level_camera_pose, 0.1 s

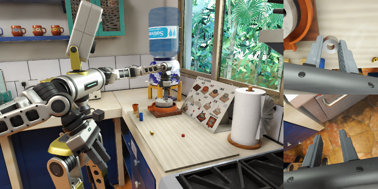R -123 335 484, 50 86 -3, -5 0 -100, 31. L 150 361 1208, 0 100 0, 1 0 -100, 27. Base. Camera 531, -1 27 96, 100 4 0
R469584371550586497495500400031 L537590552500600500501500400027 B500500500

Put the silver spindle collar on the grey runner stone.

L538591562500600500506500400010
